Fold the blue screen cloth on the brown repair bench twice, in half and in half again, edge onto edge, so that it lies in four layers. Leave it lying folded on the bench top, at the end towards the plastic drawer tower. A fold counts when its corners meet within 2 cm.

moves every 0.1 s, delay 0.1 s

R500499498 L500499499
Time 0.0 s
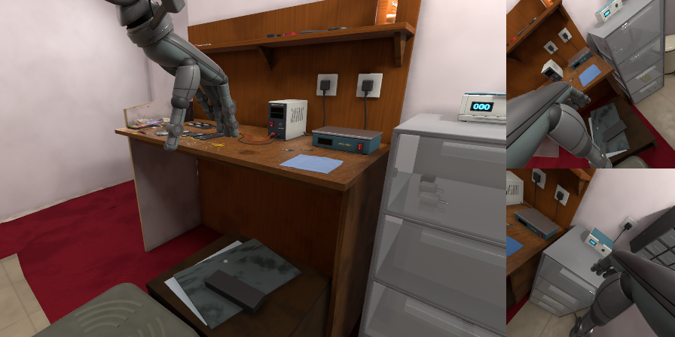C518 R602488354500600500564500577114t518487647i525624648m505625649r485625645l467623622e585499279 L480521364500600500436500423114t518513647i525376648m505376649r485375645l467377622e389479302 E539518

R500498498 L500498499
R500495498e499496500 L500495499e501496501
R500490498e500492500 L500490498e501491501
R500485498e500487501 L500485498e500485502
R500480498e500482501 L500480498e501481502
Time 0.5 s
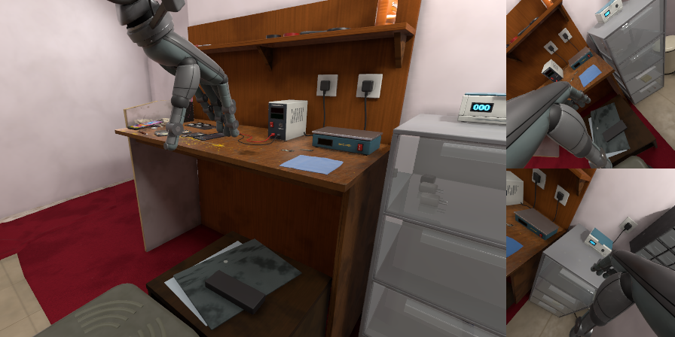C518 R602488354500600500564500577114t518487647i525624648m505625649r485625645l467623622e584498279 L479521364500600500436500423114t518513647i525376648m505376649r485375645l467377622e389479302 E539518

R500476499e499477500 L500476499e501477502
R500472499e497471499 L500471499e502473500
R500468498e494465496 L500467499e504470498
R500468498e494465496 L500468498e504471498
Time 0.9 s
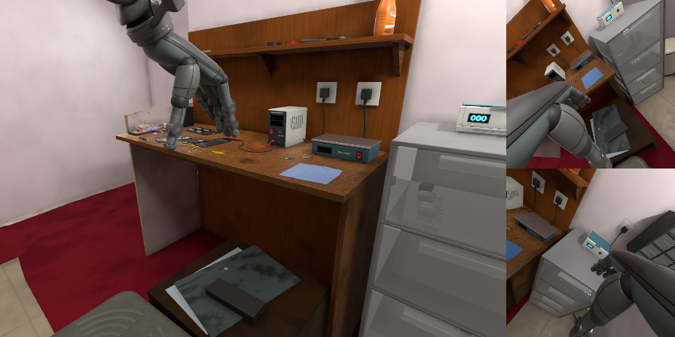C518 R602488355500600500564500577114t518487647i525624648m505625649r485625645l467623622e584496279 L479521364500600500436500423114t518513647i525376648m505376649r485375645l467377622e389478301 E539518

R500470498e497469498 L500471498e503473500
R501472498e498472499 L500472499e502473501
R501474499e500476501 L500474499e501474502
R500474498e500475501 L500473499e501474502
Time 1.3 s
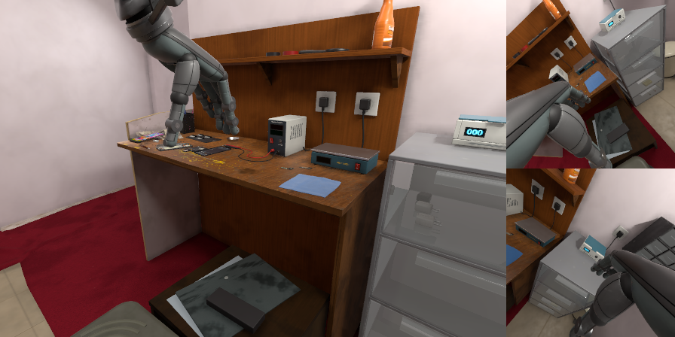C518 R602487355500600500564500577114t518487647i525624648m505625649r485625645l467623622e583496278 L479520364500600500436500423114t518513647i525376648m505376649r485375645l467377622e390478301 E539518

R500473498e500475501 L500473498e501474501
R500472498e498472500 L500471499e502473501
R500473498e499474500 L500472498e501473501
R500473498e499473500 L500472498e502473501
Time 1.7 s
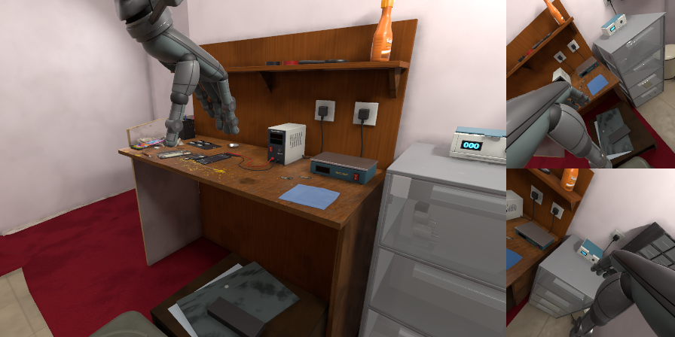C518 R602487354500600500564500577114t518487647i525624648m505625649r485625645l467623622e583495278 L479519364500600500436500423114t518513647i525376648m505376649r485375645l467377622e390477301 E539518

R500474498e500475501 L500474498e501474502
R500473498e498473500 L500472499e502473501
R500473498e499474500 L500473499e501474502
R500472498e498472499 L500472499e502473501
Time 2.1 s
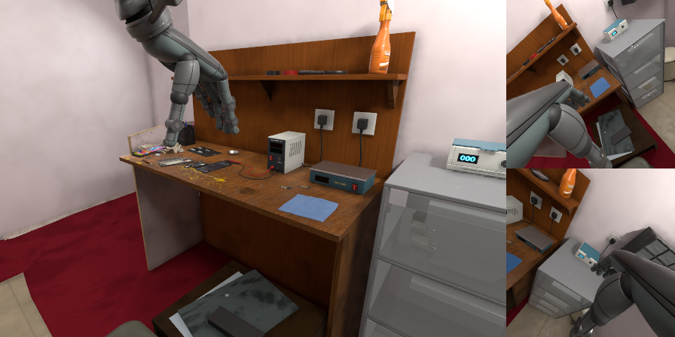C518 R602487354500600500564500577114t518487647i525624648m505625649r485625645l467623622e583496278 L479520364500600500436500423114t518513647i525376648m505376649r485375645l467377622e390478301 E539518

R500473498e500474500 L500474498e501474502
R500473498e499474500 L500473498e501473501
R500473498e499473500 L500472498e501473501
R500473498e499472500 L500471499e502473501
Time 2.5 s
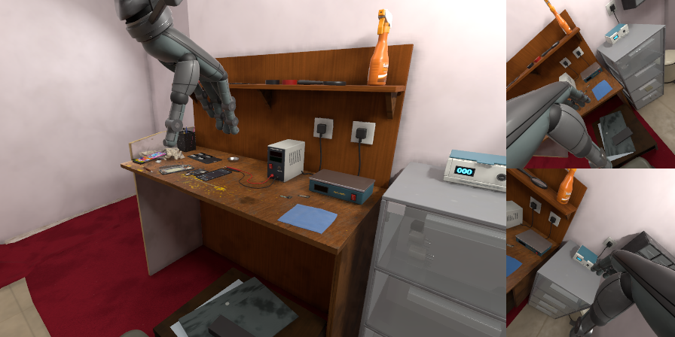C518 R602487354500600500564500577114t518487647i525624648m505625649r485625645l467623622e583496278 L479520364500600500436500423114t518513647i525376648m505376649r485375645l467377622e390478301 E539518

R500473497e499473500 L500472499e502473501
R500473497e499474500 L500473498e502474501
R500474498e499475500 L500474498e501474502
R500474498e499474500 L500474498e501474502
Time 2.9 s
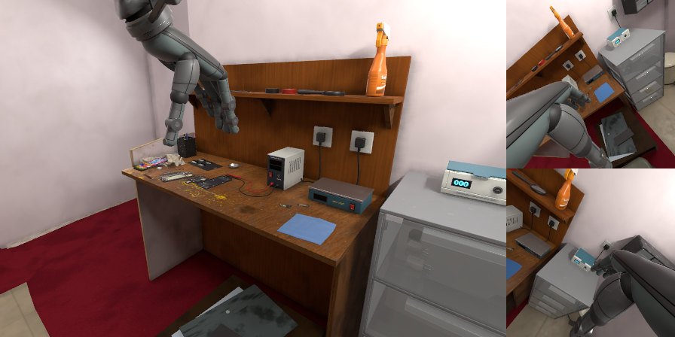C518 R602487354500600500564500577114t518487647i525624648m505625649r485625645l467623622e583496278 L479519364500600500436500423114t518513647i525376648m505376649r485375645l467377622e390478300 E539518

R500474498e499475501 L500474498e501474502
R500474498e500475500 L500474498e501474502
R500474498e499474500 L500473498e501473502
R500474497e500474500 L500473499e501473502
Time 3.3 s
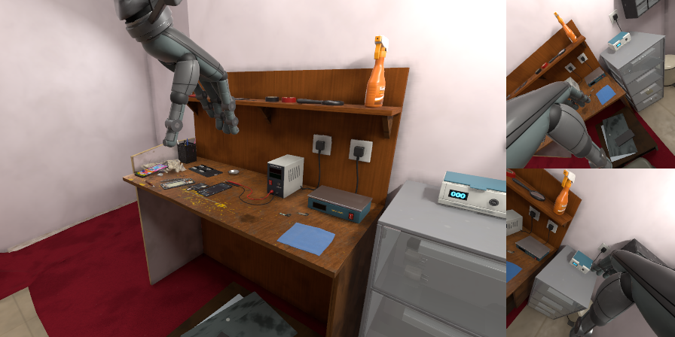C518 R602487354500600500564500577114t518487647i525624648m505625649r485625645l467623622e583496278 L479520364500600500436500423114t518513647i525376648m505376649r485375645l467377622e389478300 E539518

R500476497e501477502 L500475499e501474503
R500479498e504483504 L500479499e499477505
R501484498e504488504 L501484498e499482505
R501490498e502491503 L501489498e500488503
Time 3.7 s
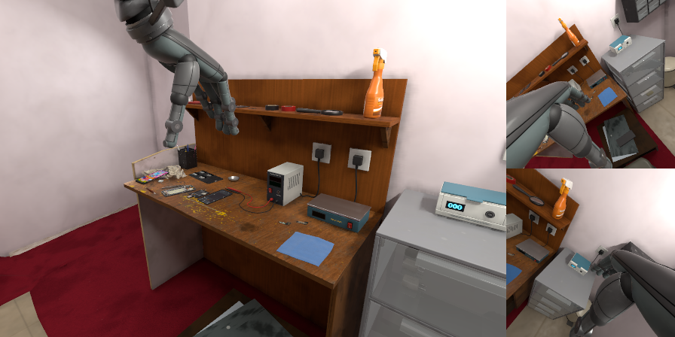C518 R602488354500600500564500577114t518487647i525624648m505625649r485625645l467623622e585498279 L479521364500600500436500423114t518513647i525376648m505376649r485375645l467377622e389478302 E539518

hold
hold
hold
E498503
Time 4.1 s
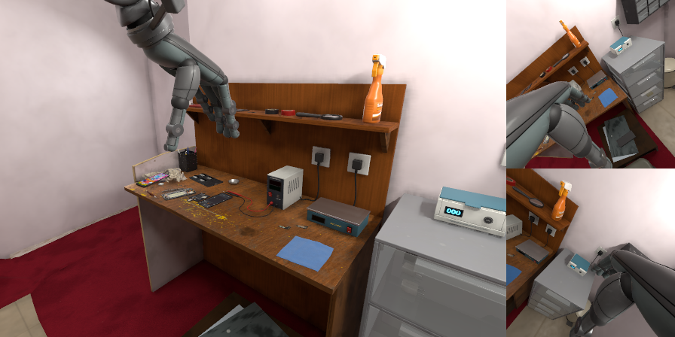C518 R602489354500600500564500577114t518487647i525624648m505625649r485625645l467623622e585499279 L480521364500600500436500423114t518513647i525376648m505376649r485375645l467377622e389479301 E539518

R500498498 E485520
E467544
E453562
E454560
